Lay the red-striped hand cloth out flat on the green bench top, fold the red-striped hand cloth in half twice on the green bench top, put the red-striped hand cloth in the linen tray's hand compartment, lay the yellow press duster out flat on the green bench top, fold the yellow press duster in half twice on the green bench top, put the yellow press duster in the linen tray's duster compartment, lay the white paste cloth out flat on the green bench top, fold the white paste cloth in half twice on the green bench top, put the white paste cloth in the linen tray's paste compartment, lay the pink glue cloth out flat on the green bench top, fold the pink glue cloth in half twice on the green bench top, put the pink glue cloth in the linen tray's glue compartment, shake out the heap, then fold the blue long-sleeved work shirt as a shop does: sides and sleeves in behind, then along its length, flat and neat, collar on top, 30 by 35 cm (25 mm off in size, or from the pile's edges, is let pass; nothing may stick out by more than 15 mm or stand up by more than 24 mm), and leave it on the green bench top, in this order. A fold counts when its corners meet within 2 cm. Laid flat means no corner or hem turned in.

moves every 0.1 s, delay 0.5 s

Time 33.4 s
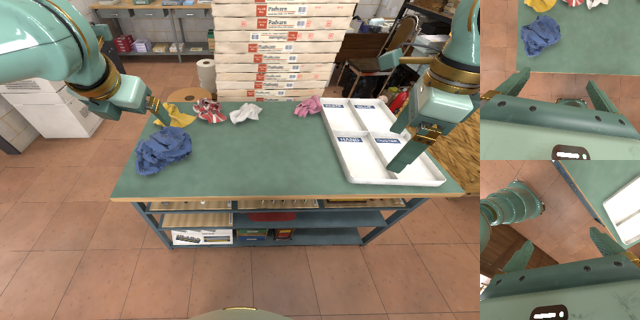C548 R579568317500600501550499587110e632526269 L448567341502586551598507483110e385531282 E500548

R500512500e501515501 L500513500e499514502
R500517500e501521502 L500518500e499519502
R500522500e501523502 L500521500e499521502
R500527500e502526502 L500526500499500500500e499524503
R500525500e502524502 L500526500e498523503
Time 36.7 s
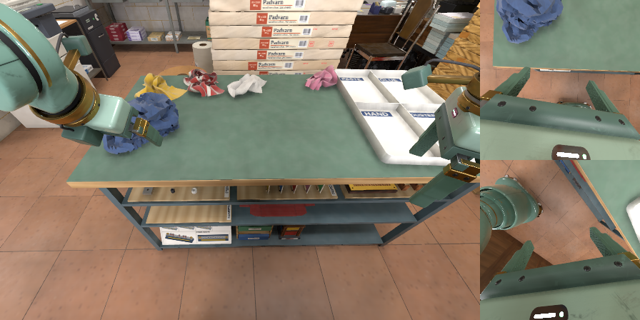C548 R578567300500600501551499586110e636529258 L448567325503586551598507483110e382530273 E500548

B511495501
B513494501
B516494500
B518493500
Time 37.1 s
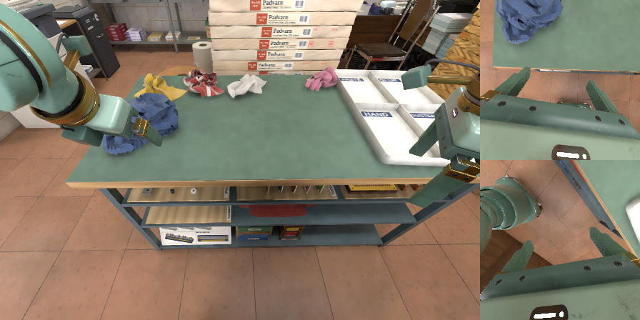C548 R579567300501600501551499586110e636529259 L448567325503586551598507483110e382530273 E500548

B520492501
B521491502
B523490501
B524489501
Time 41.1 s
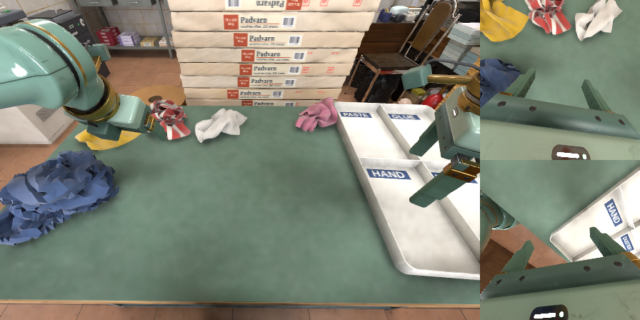C548 R579567300501600501551499586110e636529258 L449573335503586550599505486091e385534278 E500548

L502521538501498498490
L503522538501497498500
L503523538501497499491
L503523538501497499500
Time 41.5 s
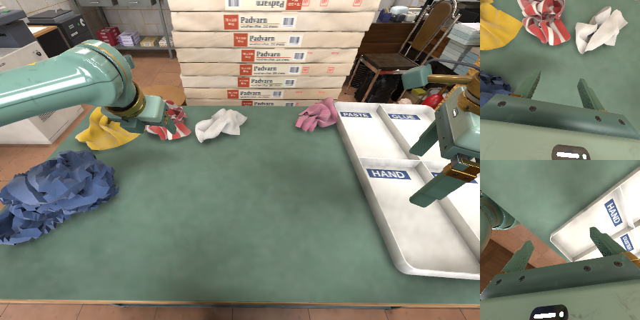C548 R579567300501600501551499586110e636529258 L450584353503586550599502490064e393543286 E500548

L503521535501498498500
L502512522
L500504508
hold
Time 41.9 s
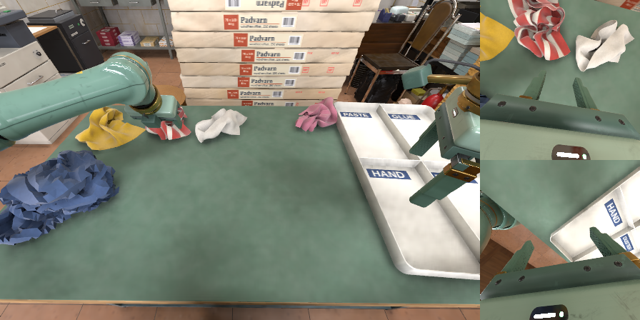C548 R579567300501600501551499586110e636529258 L451593368503586550600500493054e399547291 E500548

L499499500501499500500
L500499500
hold
L500500500
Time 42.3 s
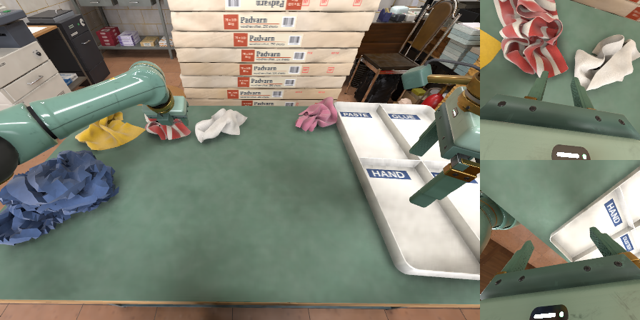C548 R579567300501600501551499586110e636529258 L452601381503586550600498496045e409552296 E500548

L500507503
L501514506
L501518508
L501519508
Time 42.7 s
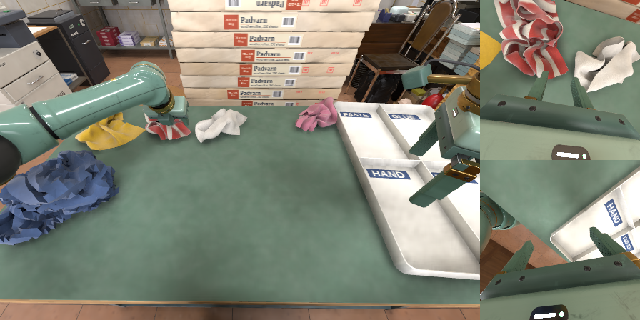C548 R579567300500600501551499586110e636529258 L452601382503586551600498497045e409552296 E500548

L500518508
L500517508
L500513507
L501509504
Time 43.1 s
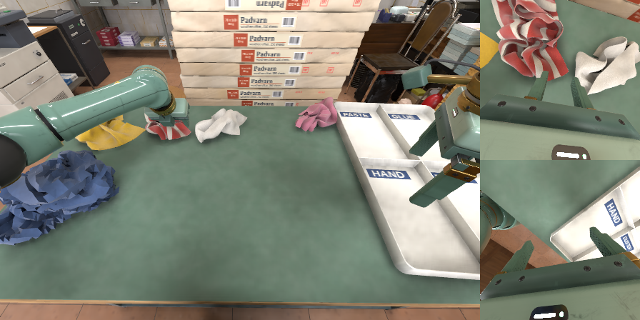C548 R579567300500600501551499586110e636529258 L452605384503586551600498497045e412555297 E500548

L500507502
L500507502
L500507503
L500506503
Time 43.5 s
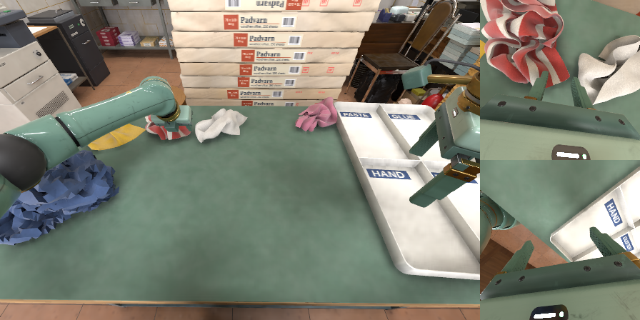C548 R579567300501600501551499586110e636529258 L452613387503586551600498497045e415558298 E500548

L500503501
hold
hold
hold
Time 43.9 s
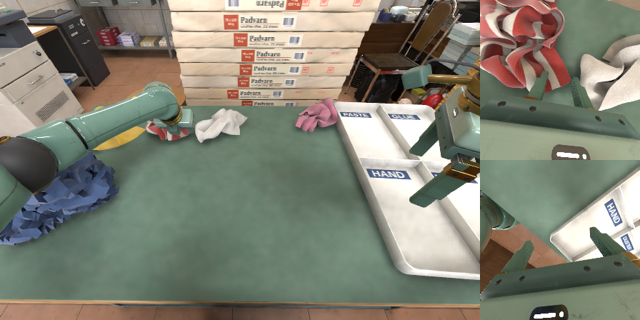C548 R579567300501600501551499586110e636529258 L452616389503586551600498497045e418560298 E500548

L500501500
L501503500
hold
hold
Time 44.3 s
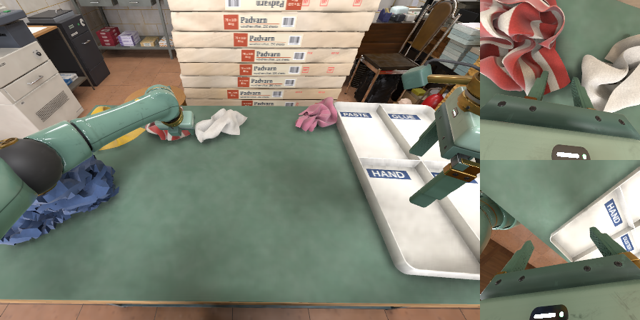C548 R579567300500600501551499586110e636529258 L452618389503586551600498497045e419561298 E500548

hold
L500502500500500500493
hold
hold
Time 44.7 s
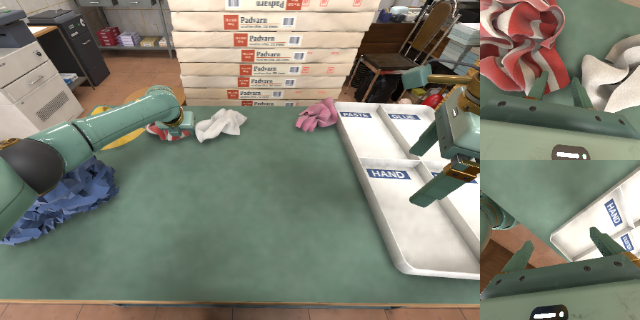C548 R579567300500600501551499586110e636529259 L452619390503586552600498497045e419561299 E500548

hold
L501502499500501499493
hold
hold
L500502500499500500500
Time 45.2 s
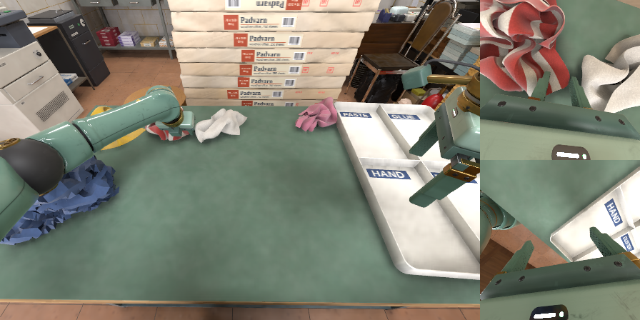C548 R579567300500600501551499586110e636529259 L452619390502586552600499497038e420561299 E500548

L500502500499500500494
hold
L501502499
hold
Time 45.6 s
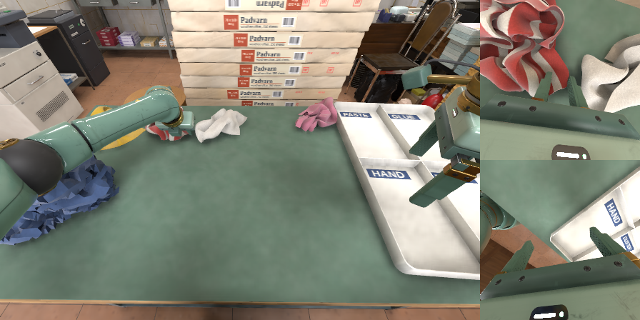C548 R579567300500600501551499586110e636529259 L452618390503585552600498496031e419561298 E500548

L501502499500500500493
hold
hold
hold
L500502499500500499493
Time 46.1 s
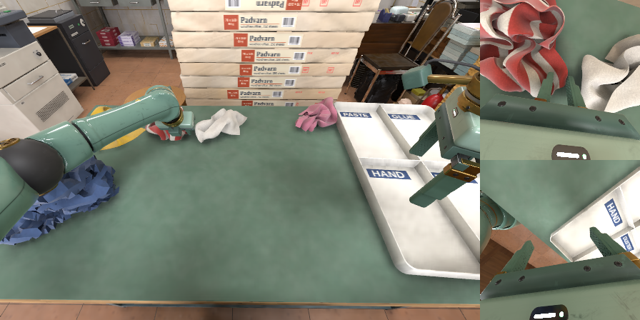C548 R579567300500600501551499586110e636529259 L452618390503586551600499497026e420561299 E500548

hold
hold
L500502499499500500500
L500502499499500500496
hold
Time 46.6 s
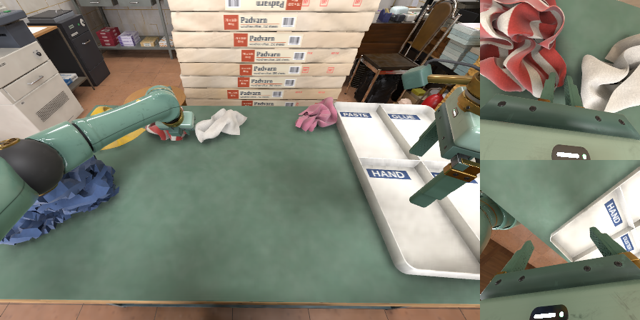C548 R579567300500600501551499586110e636529259 L452618390503586552600499497019e420561299 E500548

hold
hold
L501502500500500500495
hold
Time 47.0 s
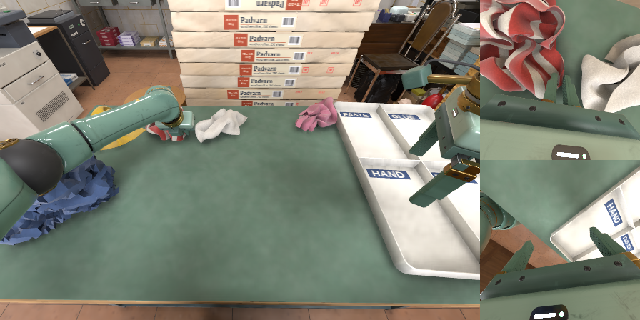C548 R579567300500600501551499586110e636529259 L452618390503586552600499497006e419561298 E500548

hold
L500502499
hold
hold
hold
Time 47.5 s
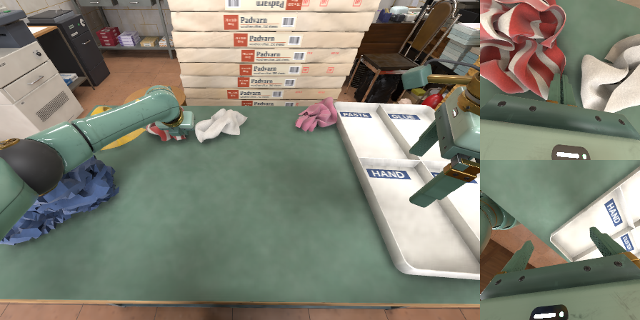C548 R579567300500600501551499586110e636529259 L452618390503585552600499497002e419561299 E500548

hold
L500492496e494493500
L500482492
L499475491
L500475491
L500475492
L500474491500500500500
L503468491506500500500
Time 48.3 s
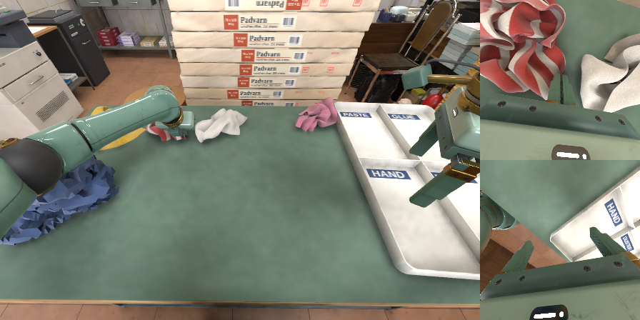C548 R579567300500600501551499586110e636529258 L453616388503585552600499497002e417558298 E500548

L507464490513500500500
L509462489516500499500
L508462489516500499500e482490491
L508462489516500500500
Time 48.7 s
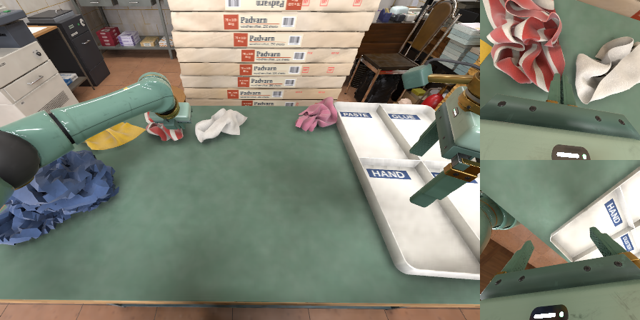C548 R579567300500600501551499586110e636529258 L452607385503585552600499497002e413555297 E500548

L509462489517500500500
L509462488517500500500
L508462488516500500500
L508462487516500500500
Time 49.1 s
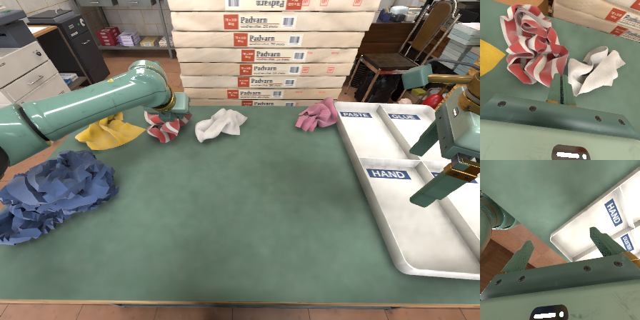C548 R579567300500600501551499586110e636529258 L455592381503576564600499497002e405551294 E500548

L506465487516500500500
L503478491510500500500
L501492497
hold
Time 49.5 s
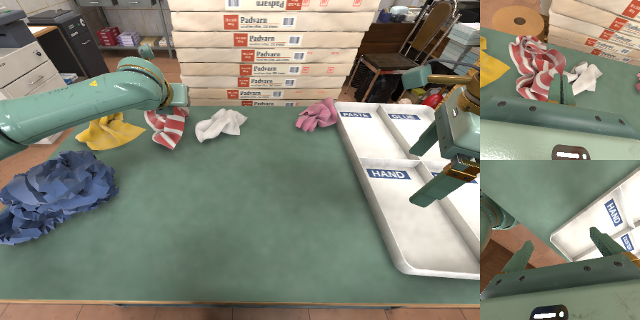C548 R579567300500600501551499586110e636529258 L459574376503556583600499496002e399548291 E500548

hold
L500500499
hold
hold
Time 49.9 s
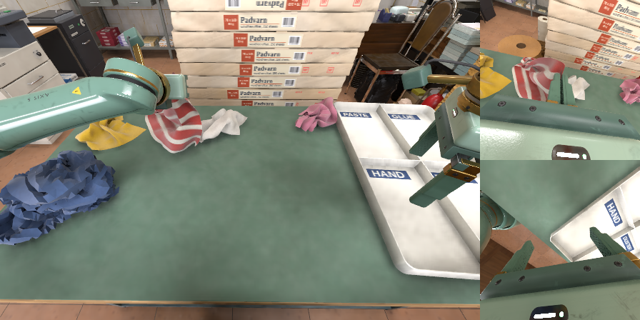C548 R579567300500600501551499586110e636529259 L461562371504541591600500496002e397548289 E500548

hold
hold
hold
hold
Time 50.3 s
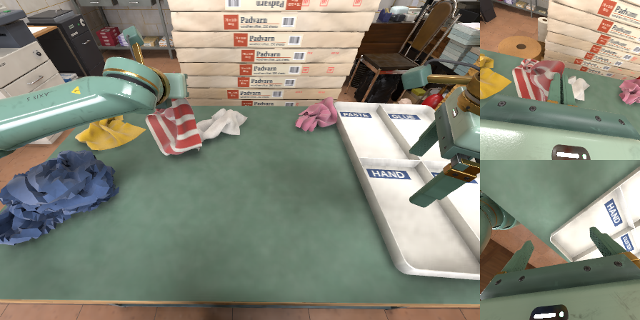C548 R579567300500600501551499586110e636529258 L461562372504541591600500496002e397548289 E500548

hold
hold
hold
hold
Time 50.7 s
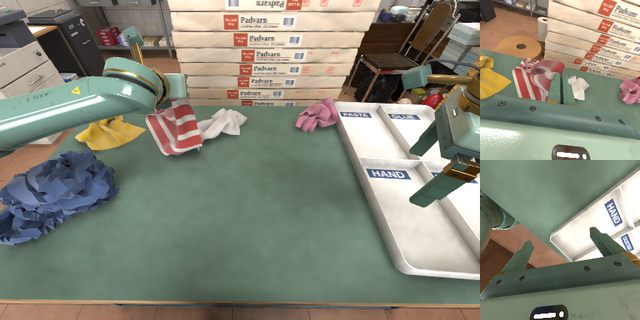C548 R579567300500600501551499586110e636529258 L461563372504541591600500496002e397548289 E500548

hold
hold
hold
hold
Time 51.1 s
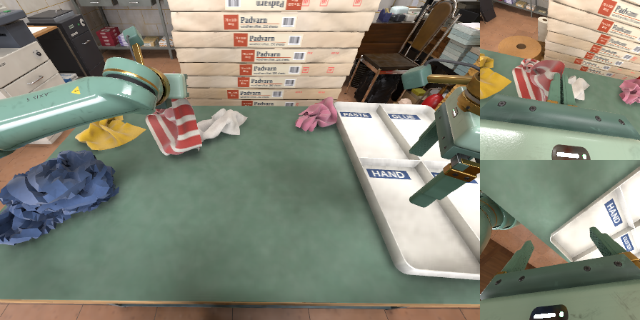C548 R579567300500600501551499586110e636529258 L461563372504541591600500496002e397548289 E500548

hold
R497499500502500504495 L506485496501504500500e498490499
R494499501505500508490 L512470492502508500500
R494500500506500510500 L514462490503510500500
R494500500506500510495 L513464490502510499500
R493499501506500509500 L513464492502510499500
R493499501505500509495 L514464492502510499500
R495498501505500510500 L514464492502510500500e498481499
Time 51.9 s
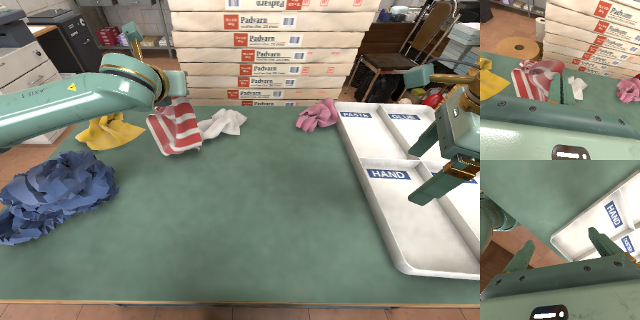C548 R578567300497600503551499586100e636530258 L463559371507540591600500492002e397547289 E500548

R495498501506501510495 L513463492502510500500
R494498501506501510500 L513463491502510499500
R494497501506500510495 L514464490502510499500
R494497500505500510500 L514464490502510500500
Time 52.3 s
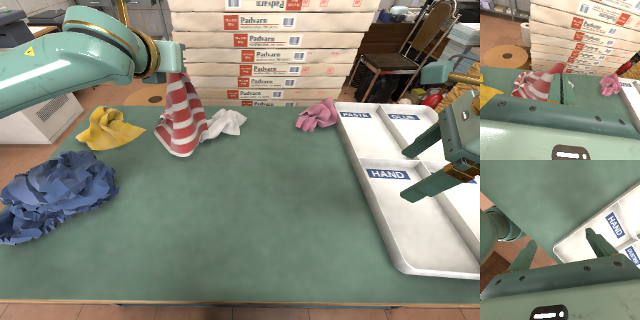C548 R575567301482597512551499586090e640534251 L469542367522537590597500476002e396539289 E500548

R494498501506500510495 L514464490502510500500
R491501502507500511500 L516466485501512499500
R489503503507500513495 L518469478501514499500
R488503503508500514500 L519470474501515500500
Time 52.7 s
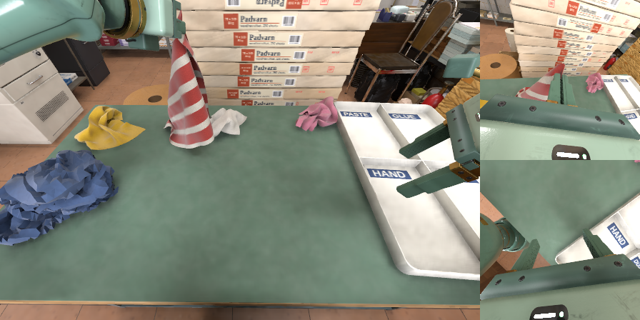C548 R573566301469593520552499586080e641535245 L474527364534535588593500464002e395532288 E500548

R489503504508500514495 L520471474500515500500
R489502504508500514500 L520471474500515500500
R489502504508500514495 L520471473500515500500
R489502503509500514500 L521472473500515500500
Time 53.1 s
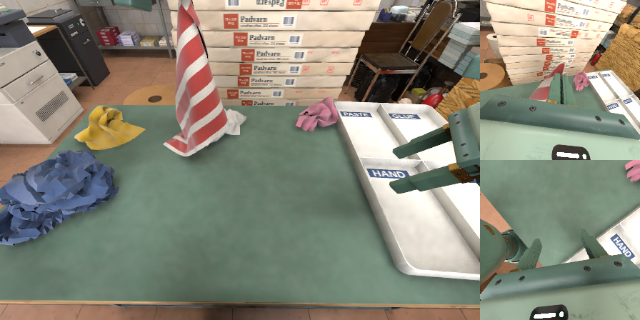C548 R569566302453584529552500586070e643537236 L482511357550533580585500447002e397525287 E500548

R490502503508500513500 L520473475500514500500
R494501502505500509500 L513483484500509500500
hold
L500500499500501499500
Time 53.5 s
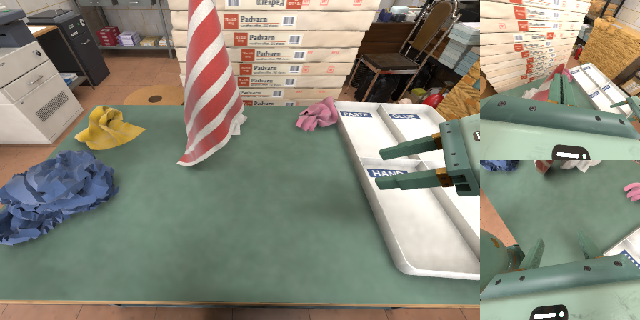C548 R565567304439571537552500586060e643539230 L490501348564533570573501432002e398521287 E500548

hold
hold
hold
hold
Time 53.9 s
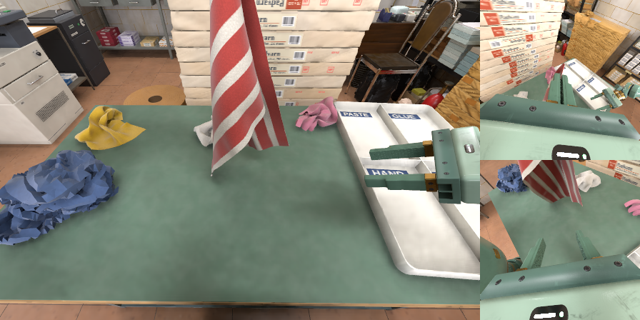C548 R561568305430557542552500586060e643539225 L497492339574533558562501421002e401516288 E500548

hold
hold
hold
hold
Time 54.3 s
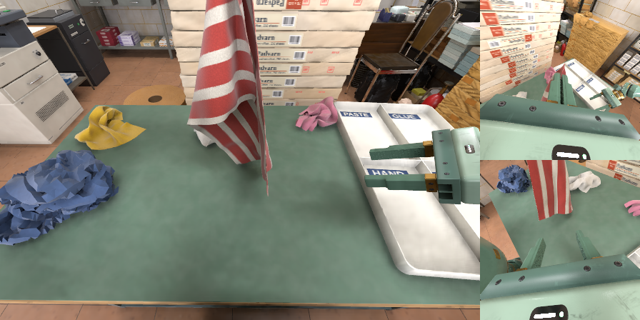C548 R562568305429557542552500586060e643539224 L497492339575533558561500421002e402516288 E500548

hold
hold
hold
hold
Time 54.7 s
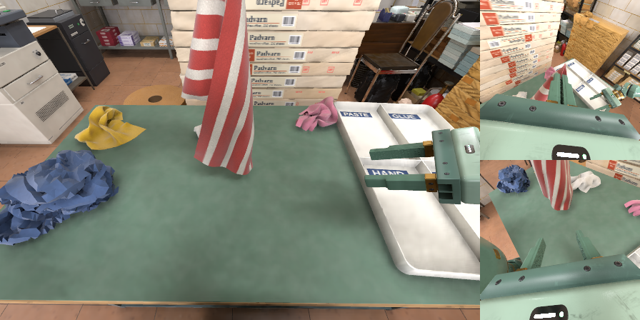C548 R562568305429557542552500586060e643539224 L497492339575533558561500421002e402516288 E500548

hold
hold
hold
hold
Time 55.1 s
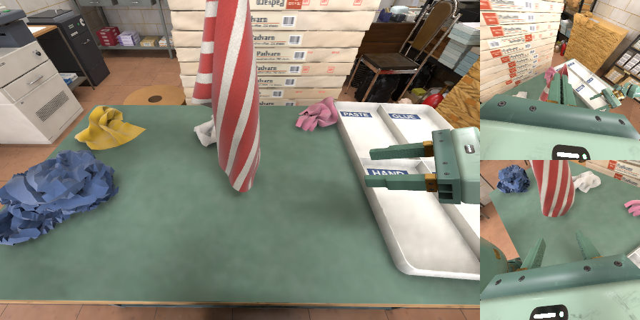C548 R562568305429557542552500586060e643539224 L497492339575533558561500421002e402516288 E500548

hold
hold
hold
hold
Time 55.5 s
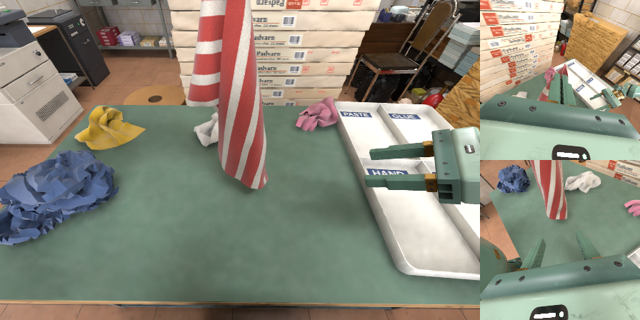C548 R562568305429557542552500586060e643539224 L497492340575533558561500421002e402516288 E500548

hold
hold
hold
hold
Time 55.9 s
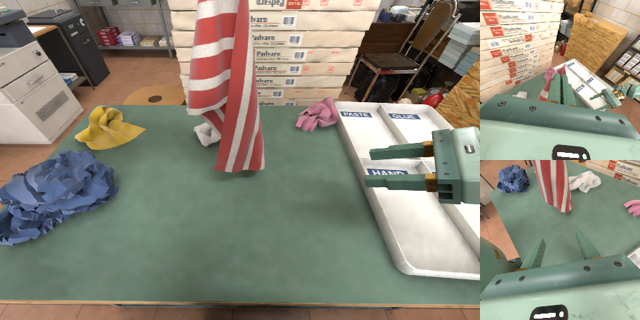C548 R562568305429557542552500586060e643539224 L497492339575533558561500421002e402516288 E500548

hold
hold
hold
hold
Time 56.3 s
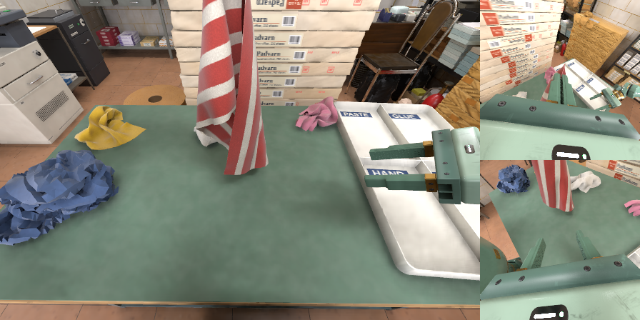C548 R562568305429557542552500586060e643539224 L497492339575533558561500421002e402516288 E500548

hold
hold
hold
hold
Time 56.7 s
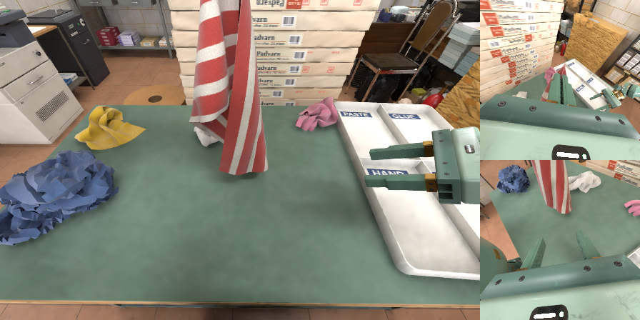C548 R562568305429557542552500586060e643539224 L497492339575533558561500421002e402516288 E500548

hold
hold
hold
hold
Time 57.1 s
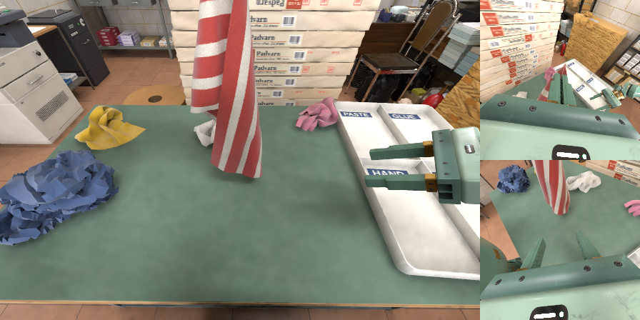C548 R562568305429557542552500586060e643539224 L497492339575533558561500421002e402516288 E500548

hold
hold
hold
hold
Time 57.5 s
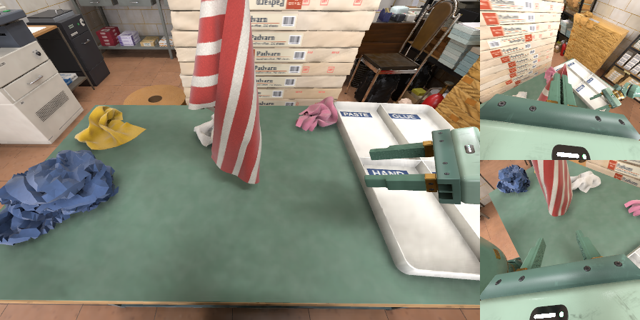C548 R562568305429557542552500586060e643539224 L497492339575533558561500421002e402516288 E500548

hold
hold
hold
hold
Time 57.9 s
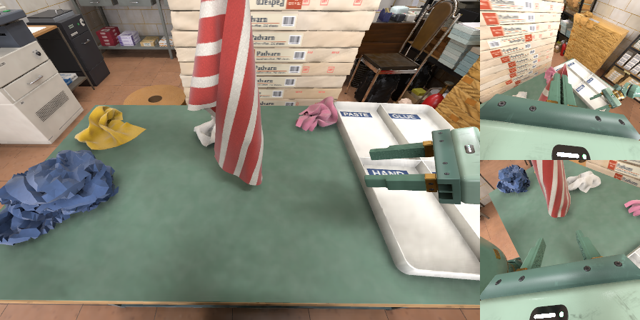C548 R562568305429557542552500586060e643539224 L497492339575533558561500421002e402516288 E500548

hold
hold
hold
hold
